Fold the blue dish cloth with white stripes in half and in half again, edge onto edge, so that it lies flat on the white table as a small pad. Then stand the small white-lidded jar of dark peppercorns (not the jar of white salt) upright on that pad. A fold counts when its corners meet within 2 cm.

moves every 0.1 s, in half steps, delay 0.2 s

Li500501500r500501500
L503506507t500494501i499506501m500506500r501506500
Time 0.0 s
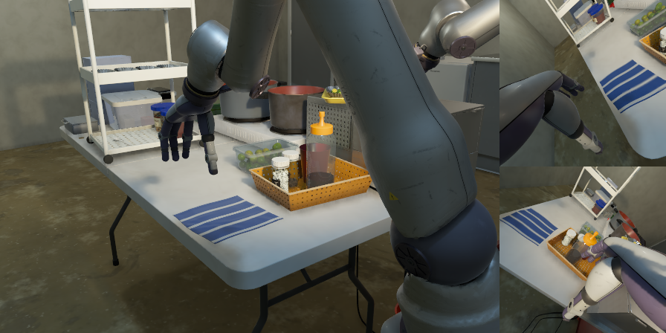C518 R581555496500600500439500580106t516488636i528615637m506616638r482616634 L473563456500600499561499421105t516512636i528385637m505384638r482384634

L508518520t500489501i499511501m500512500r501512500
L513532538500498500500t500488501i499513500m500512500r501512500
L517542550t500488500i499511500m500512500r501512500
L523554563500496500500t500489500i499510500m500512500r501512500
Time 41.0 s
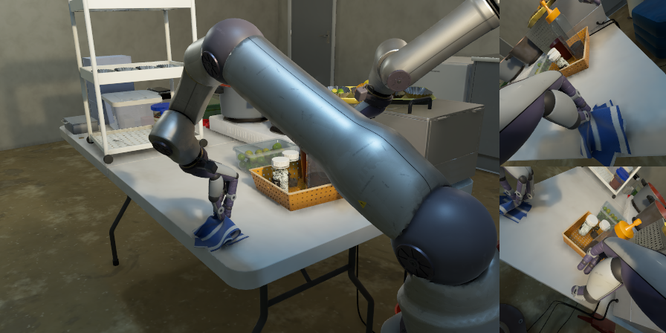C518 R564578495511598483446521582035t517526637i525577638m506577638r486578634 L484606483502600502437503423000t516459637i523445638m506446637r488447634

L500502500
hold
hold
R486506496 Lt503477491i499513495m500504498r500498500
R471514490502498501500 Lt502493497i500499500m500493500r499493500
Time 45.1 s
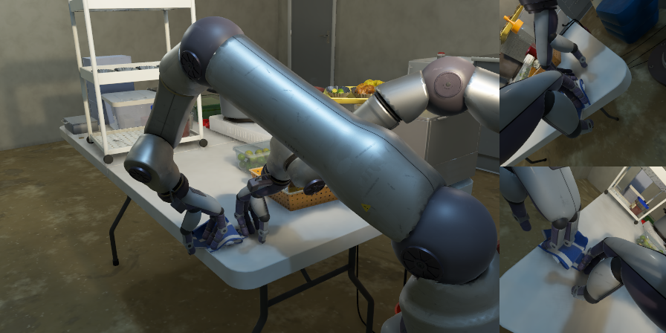C518 R502613476502600497440504580035t517526637i525577638m505577638r486578634 L473614461488599508420496440035t516475636i525424637m505423637r486422634

R538506516 L511508498i500497501
R537506517 L512508496i500496501
R537506517 L512506496i501494501
R538506518 L513506499i501493501
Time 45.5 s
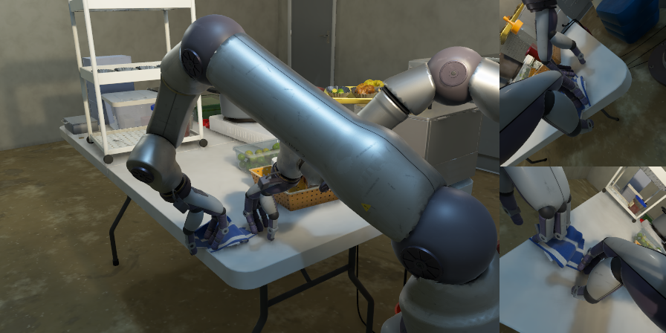C518 R508613479502600497440503580035t517526637i525577638m506577638r486578634 L474614461488599508420496440033t516474637i524427637m506423637r486422634

R538504518 L513506499i501492501
R537504517 L511506498
R537506517 L511506498i501492502
R537504517i500501501 L513506499
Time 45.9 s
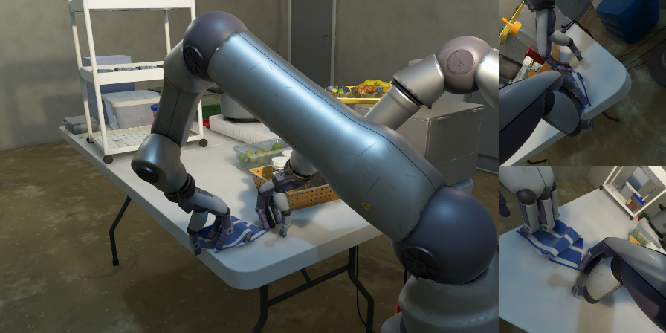C518 R515613483502600497440503580035t517526637i525577638m506577638r486578634 L476614461488599508420495440034t516474637i525426637m505423637r486422634

R537504517 L513508499
R537506517i500501500 L511508498i501493501
R537506517 L511508498i501492501
R533506515 L511508498
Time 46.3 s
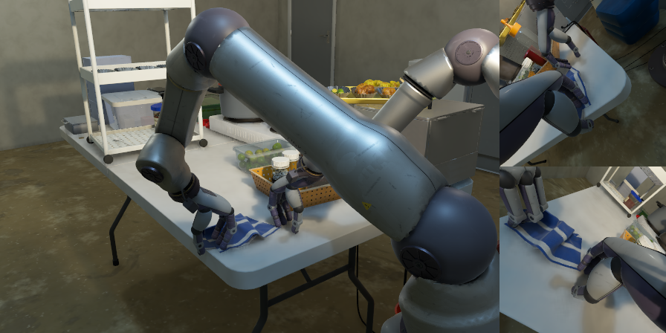C518 R523613487502600497440503580035t517526637i525577638m505577638r486578634 L478614461488599509420495440034t516474637i525424638m506423637r486422634

R528504512i500501500 L511508498
R516504506 Li501492501
hold
hold
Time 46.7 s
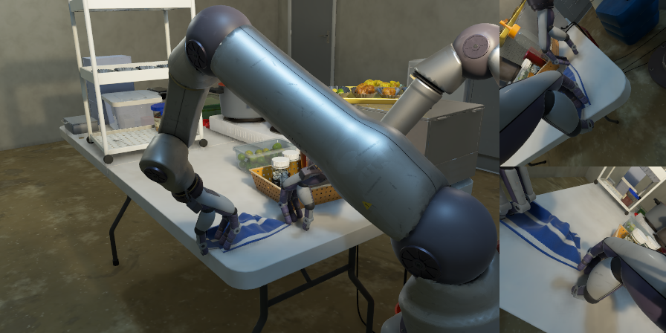C518 R529613490502600497440503580035t517526637i525577638m505577638r486578634 L480614460488599509420496440035t516474637i525423638m506423637r486422634

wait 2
R499504497t500502500m500499500r500496500 L499508497t501497499i500498500r500504500
R498504496t500507499i500497500m500498500r501494500 L496508495t501493499i500503500m500501500r500505500
R494504494t500503500i500499500m500499500r500497500 L494508494t501488498i499506499m500502500
R494502494t500499500i500499500r500502500 L493506493t501484496i499510498m500504499
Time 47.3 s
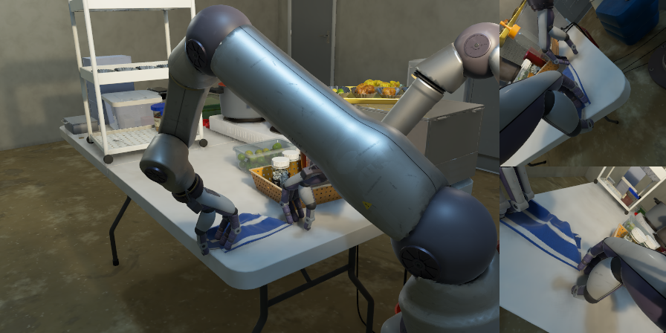C518 R529613490502600497440504580034t517527637i525577638m506577638r486576634 L480614460488599509420496440034t516473637i525421638m505423637r486424634

R496490495 L493490496t499505500i500501500m500501500r500497500
R498476499 L497474498t499510502
R496462499 L502462501498494503500
R492458502501500503500 L503464502495486504500
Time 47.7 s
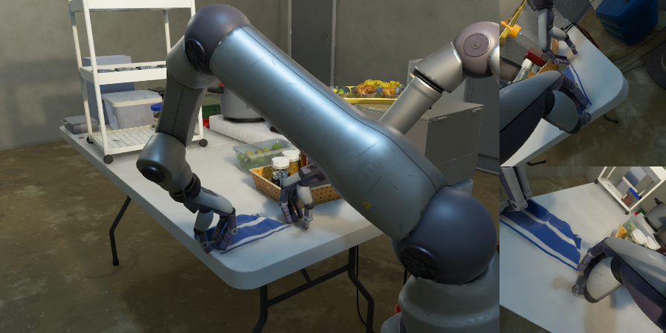C518 R529612489503600497440504580032t517527637i525576638m506576638r486576634 L479612459488599508420495440023t517465635i524427637m506425637r486425634

R476468503502498511500 L505476503489478505500
R462482506503496517500 L505490503487470506500
R467490507502496516500 L506496506488466507500
R476494503501496510500 L506496506487466508500
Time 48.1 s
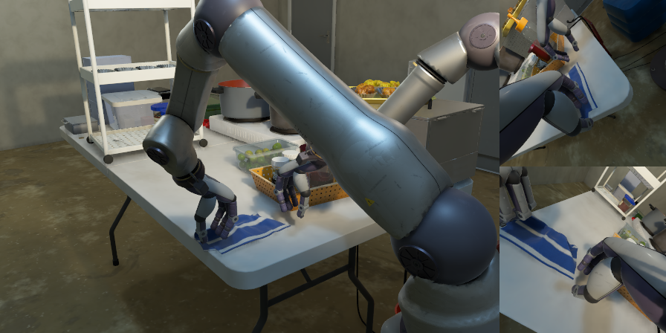C518 R525604490497600498439500579032t517527637i525576638m505576638r486576634 L480606459485599501428489431031t516472637i525424638m505425637r486424634

R487498501501498506500 L507498504486466507500
L507498504486466507500
R501500503499500502500 L506498506487466508500
L504498505488466507500
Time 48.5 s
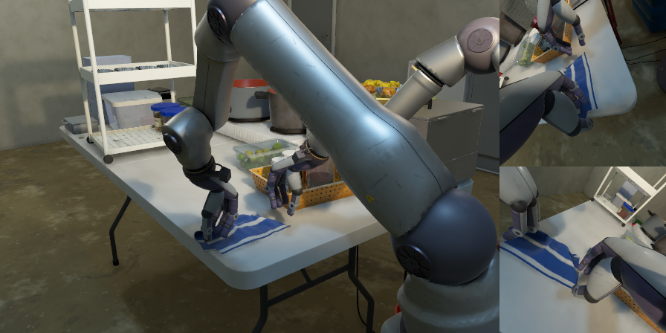C518 R520603491491600499438495578032t517527637i525576638m505576638r486576634 L480606460481597486449478417031t516472637i525424638m505425637r486424634

R500500500 L506500506487464506500
L506500506486466507500
L506500506487466508500
L504500505490466508500
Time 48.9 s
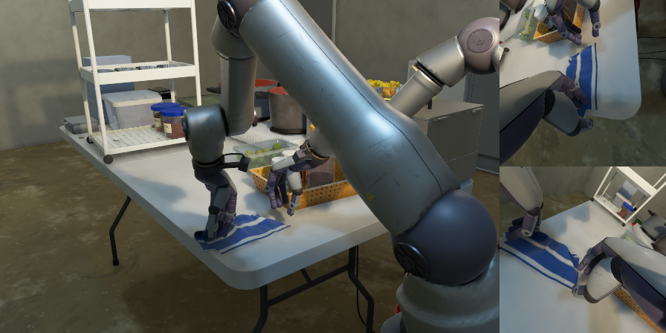C518 R520603491490600498438495578032t517527637i525576638m505576638r486576634 L482606460482594471473467409031t516472637i525424638m505425637r486424634

L502498504498466506500
L499498502509468504500
L500498500513474502500
L503498499513480502500
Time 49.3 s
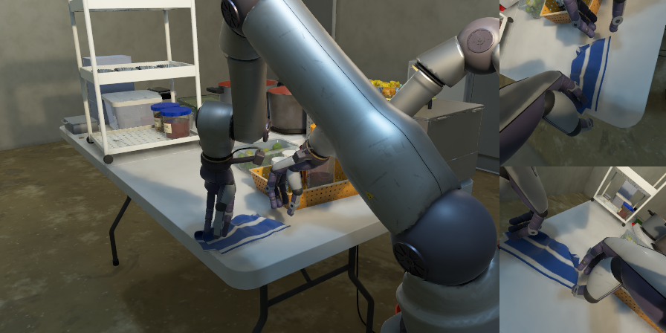C518 R520603491490600498438495578032t517527637i525576638m505576638r486576634 L482605461486592463498462407031t516472637i525424638m506425637r486424634

L503498499511484502500
L503498499509484501500
L502498501512484501500
L500498500512484501500
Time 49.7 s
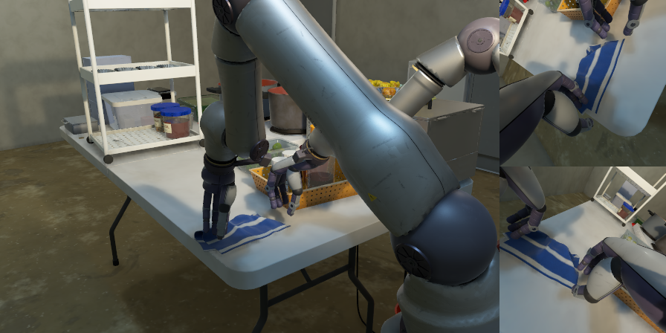C518 R520603491490600498438495578032t517527637i525576638m505576638r486576634 L483605461489594469513470405031t516472637i525424638m505425637r486424634

L501500498510484499500
L503498499512484501500
L503498499515478503500
L503498499518472502500
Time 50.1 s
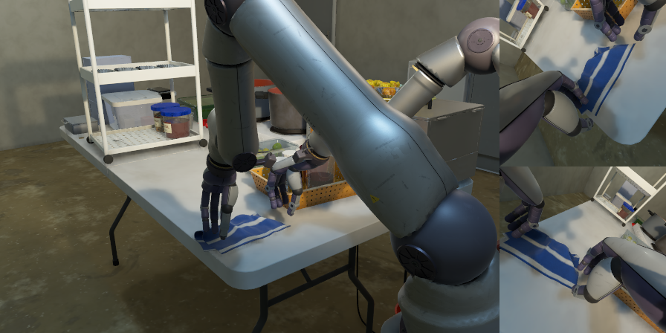C518 R520603491490600498438495578032t517527637i525576638m505576638r486576634 L484605461492596475525478406031t516472637i525424638m505425637r486424634

L503500499521468502500
L504498501521468502500
L506498499521470502500
L506498499518470502500
